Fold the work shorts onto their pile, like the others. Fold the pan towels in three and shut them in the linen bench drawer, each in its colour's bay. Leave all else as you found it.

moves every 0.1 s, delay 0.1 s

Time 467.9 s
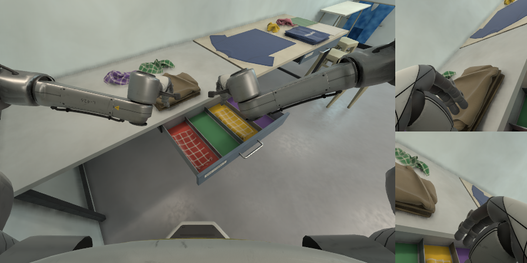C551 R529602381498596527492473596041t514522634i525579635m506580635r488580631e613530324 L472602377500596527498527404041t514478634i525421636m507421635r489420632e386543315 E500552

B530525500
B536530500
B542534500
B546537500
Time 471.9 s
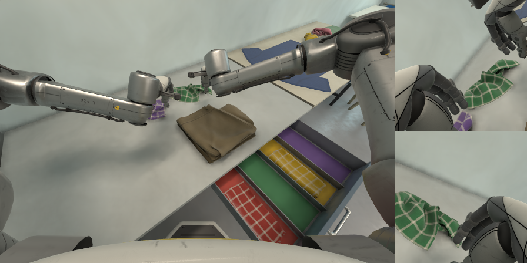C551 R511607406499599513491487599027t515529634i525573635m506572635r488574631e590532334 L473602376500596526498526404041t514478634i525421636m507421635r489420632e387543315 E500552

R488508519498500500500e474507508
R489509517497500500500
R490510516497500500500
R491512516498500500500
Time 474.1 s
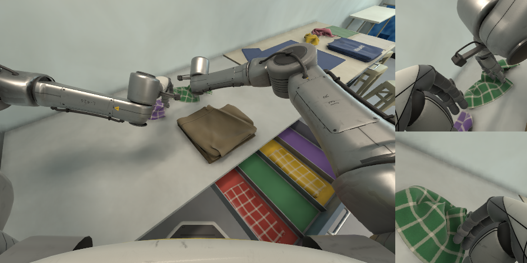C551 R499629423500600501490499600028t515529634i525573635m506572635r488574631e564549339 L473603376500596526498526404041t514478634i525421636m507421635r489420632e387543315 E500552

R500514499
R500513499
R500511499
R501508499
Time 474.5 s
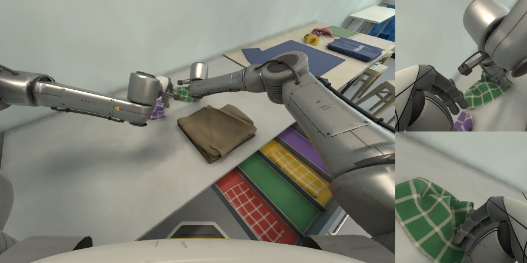C551 R499635423501600500490500600028t515529634i525573635m506572635r488574631e562554338 L473603376500596526498526404041t514478634i525421636m507421635r489420632e387543315 E500552

R501503499
hold
hold
hold
hold
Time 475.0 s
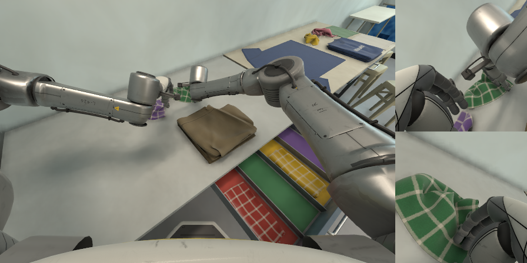C551 R498638423501600500490500600028t515529634i525573635m506572635r488574631e561556338 L473603376500596526498526404041t514478634i525421636m507421635r489420632e387543315 E500552

R502499498
R503499499
hold
hold
R501499498
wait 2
R501501498
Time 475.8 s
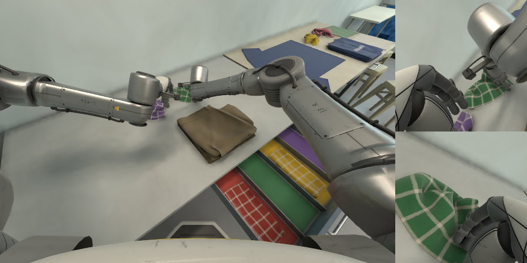C551 R499638423501600500490500600028t515529634i525573635m506572635r488574631e561556338 L473603376500596526498526404041t514478634i525421636m507421635r489420632e387543315 E500552

R501502498
R501502499
R501502499
R501502498m500501500
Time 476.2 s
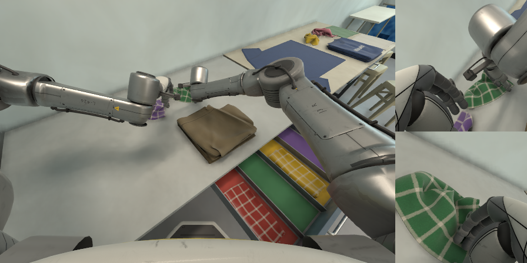C551 R499639423501600500490500600028t515529634i525573635m506572635r488574631e561557338 L473603376500596526498526404041t514478634i525421636m507421635r489420632e387543315 E500552

R501503498
hold
R501502498
Ri500500501
Rm500501501
Rm500502501
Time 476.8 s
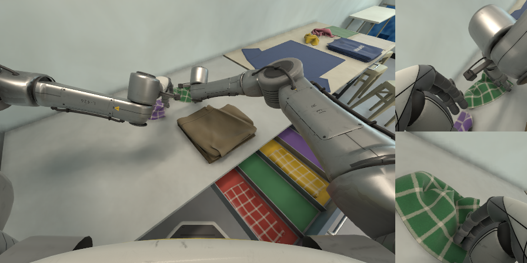C551 R499639424500600501490500600028t515529634i525573635m506572635r488574631e561557338 L473603376500596526498526404041t514478634i525421636m507421635r489420632e387543315 E500552

hold
Rt501504500i500496500m500497500r500496500
R501502498499500500500t501505500i500494500m500495500r500495500
Rt501505500i500494500m500495500r500495500
Rt501504500i500494500m500495500r500495500
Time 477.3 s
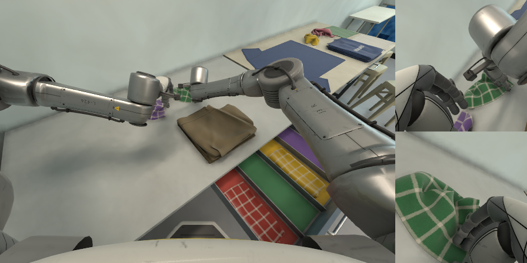C551 R499639424500600501490499600022t515531634i525569636m506570635r488570631e561557338 L473603376500596526498526404041t514478634i525421636m507421635r489420632e387543315 E500552

Rt501504500i500494500m500495500r500495500
Rt501504500i500494500m500495500r500495500
Rt501504500i500494500m500495500r500495500
Rt501504500i500493500m500495500r500495500
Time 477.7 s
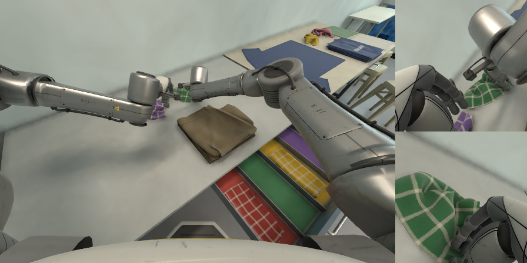C551 R499639424500600501490500600011t516536634i525562636m506564635r488564631e561557338 L473602376500596527498527404041t514478634i525421636m507421635r489420632e387543315 E500552

Rt501504500i500494499m500495500r500495500
Rt501504500i500493499m500495500r500495500
Rt501504500i500495499m500495500r500495500
Rt501505500i500495499m500495500r500494500
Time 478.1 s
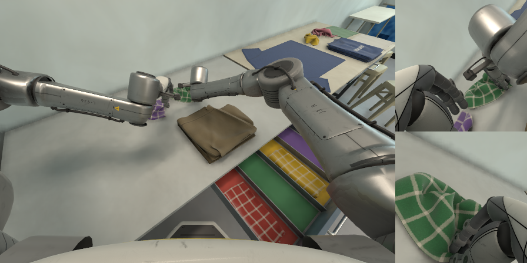C551 R499639424500600500490500600001t517540635i525556636m506558635r488558632e561557338 L473602376500596526498526404041t514478634i525421636m507421635r489420632e387543315 E500552

Rt501506500m500495500r500495500
Rt501504499i499497499m500499500
Rt501513496i497492497m500497498
Rt502521492i496487495m500495497
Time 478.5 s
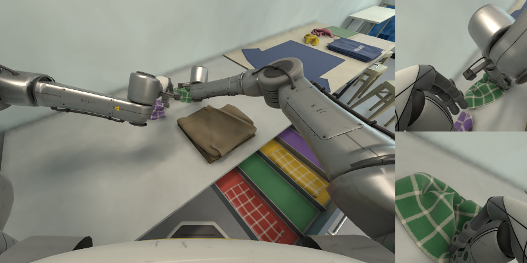C551 R499639424500600500490500600000t517541636i526555636m506553636r488552632e561557338 L473602376500596527498527404041t514478634i525421636m507421635r489420632e387543315 E500552

R501502498t503525490i496484493m500493497
Rt503524490
Rt502520492i495489495m499496498
Rt502519492
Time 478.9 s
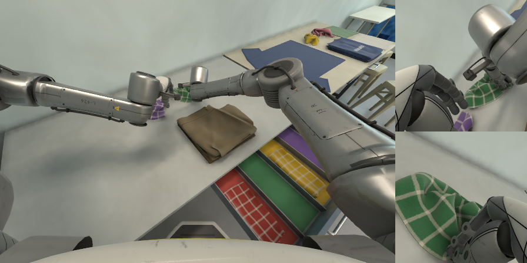C551 R499639423500600500490500600000t518548633i528551635m507550634r489551632e561557338 L473603376500596526498526404041t514478634i525421636m507421635r489420632e387543315 E500552

Rt502519492
Rt502518492
Rt502518492
R501499499t502518492
R501498499t502518492
R501496499t502518492i494486494
R501493498t502518492
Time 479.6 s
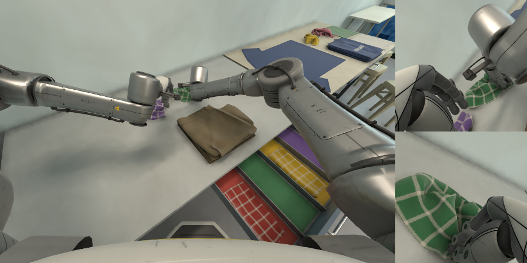C551 R499639423500600500490500600000t518549633i527553636m506550634r489551632e561557338 L473603376500596526498526404041t514478634i525421636m507421635r489420632e387543315 E500552

R501490498t502518492
R501489498t502518492
R501489498t502518492
R500489498t502518492
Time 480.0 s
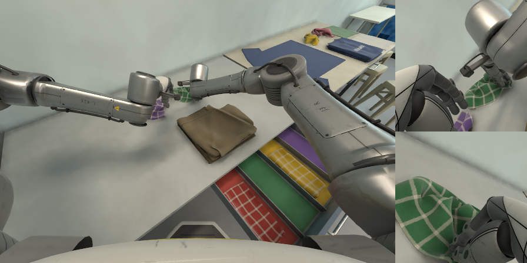C551 R499636423501600500490500600000t518549633i526555636m506549634r489551632e562555338 L473602376500596526498526404041t514478634i525421636m507421635r489420632e387543315 E500552

R501489498t502518492
R501490499t502518492
R501490499t502518492
R501490499t502518492
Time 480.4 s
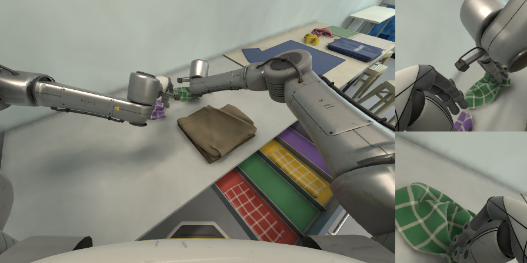C551 R499631423500600500490500600000t518549633i526555636m506549634r489551632e563552339 L473602376500596526498526404041t514478634i525421636m507421635r489420632e387543315 E500552

R502491499t502518492
R501493499t502518492
R501495499t502518492
Rt502518492
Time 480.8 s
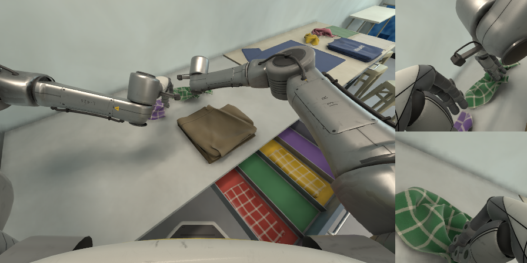C551 R499628423500600500490500600000t518549633i526555636m506549634r489551632e564550339 L473602376500596526498526404041t514478634i525421636m507421635r489420632e387543315 E500552

Rt502518492
Rt502518492
Rt502518492
R501498498t502518492 L501498499
R501494498t502518492e495495500 L501494499e500496500
R501488498t502518492e495489500 L501488499e501491500
